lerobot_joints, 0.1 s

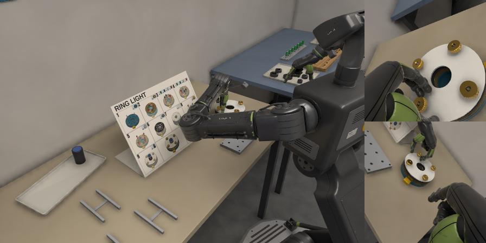R joints 89 85 -66 137 102 -69 10, 328 -231 1040, 0 2 -100, 71 71 1, 72, tips 15 -12 123, 15 105 124, 7 44 75, -10 40 67, -21 39 59. L joints 68 35 -69 102 60 -67 24, 516 54 905, 0 0 -100, -76 65 0, 36, tips 15 -21 125, 23 -72 125, 6 -72 125, -10 -40 66, -21 -39 60. Torso joints 384. Base. Camera -379 850 1614, 71 -44 -55, -54 -84 -2
{"right_j1.pos": 89.2, "right_j2.pos": 85.0, "right_j3.pos": -65.7, "right_j4.pos": 137.2, "right_j5.pos": 101.9, "right_j6.pos": -68.6, "right_j7.pos": 10.1, "right_grip.pos": 75, "right_thumb_x.pos": 15.3, "right_thumb_y.pos": -12.0, "right_thumb_z.pos": 123.0, "right_index_x.pos": 14.9, "right_index_y.pos": 105.4, "right_index_z.pos": 123.6, "right_middle_x.pos": 6.6, "right_middle_y.pos": 43.7, "right_middle_z.pos": 74.9, "right_ring_x.pos": -10.3, "right_ring_y.pos": 39.9, "right_ring_z.pos": 66.5, "right_little_x.pos": -21.1, "right_little_y.pos": 38.8, "right_little_z.pos": 59.3, "left_j1.pos": 68.3, "left_j2.pos": 34.5, "left_j3.pos": -69.1, "left_j4.pos": 102.0, "left_j5.pos": 59.8, "left_j6.pos": -66.8, "left_j7.pos": 24.0, "left_grip.pos": 38, "left_thumb_x.pos": 15.2, "left_thumb_y.pos": -21.2, "left_thumb_z.pos": 124.7, "left_index_x.pos": 23.3, "left_index_y.pos": -72.3, "left_index_z.pos": 125.5, "left_middle_x.pos": 6.2, "left_middle_y.pos": -72.3, "left_middle_z.pos": 125.1, "left_ring_x.pos": -10.4, "left_ring_y.pos": -39.9, "left_ring_z.pos": 66.1, "left_little_x.pos": -21.1, "left_little_y.pos": -39.2, "left_little_z.pos": 59.7, "t1.pos": 383.9, "forward.pos": 0.0, "left.pos": 0.0, "turn_left.pos": 0.0}

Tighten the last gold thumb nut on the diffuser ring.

{"right_j1.pos": 89.2, "right_j2.pos": 85.0, "right_j3.pos": -65.7, "right_j4.pos": 137.2, "right_j5.pos": 101.9, "right_j6.pos": -68.6, "right_j7.pos": 10.1, "right_grip.pos": 75, "right_thumb_x.pos": 15.8, "right_thumb_y.pos": -12.1, "right_thumb_z.pos": 122.9, "right_index_x.pos": 14.7, "right_index_y.pos": 105.7, "right_index_z.pos": 124.2, "right_middle_x.pos": 6.6, "right_middle_y.pos": 43.7, "right_middle_z.pos": 74.8, "right_ring_x.pos": -10.4, "right_ring_y.pos": 39.9, "right_ring_z.pos": 66.5, "right_little_x.pos": -20.9, "right_little_y.pos": 38.7, "right_little_z.pos": 59.3, "left_j1.pos": 68.7, "left_j2.pos": 34.3, "left_j3.pos": -69.0, "left_j4.pos": 102.1, "left_j5.pos": 59.9, "left_j6.pos": -67.4, "left_j7.pos": 24.2, "left_grip.pos": 34, "left_thumb_x.pos": 15.4, "left_thumb_y.pos": -21.3, "left_thumb_z.pos": 124.8, "left_index_x.pos": 23.3, "left_index_y.pos": -72.4, "left_index_z.pos": 125.5, "left_middle_x.pos": 5.5, "left_middle_y.pos": -66.1, "left_middle_z.pos": 123.2, "left_ring_x.pos": -10.4, "left_ring_y.pos": -39.9, "left_ring_z.pos": 66.1, "left_little_x.pos": -21.2, "left_little_y.pos": -39.8, "left_little_z.pos": 59.3, "t1.pos": 383.9, "forward.pos": -0.1, "left.pos": 0.1, "turn_left.pos": 0.0}
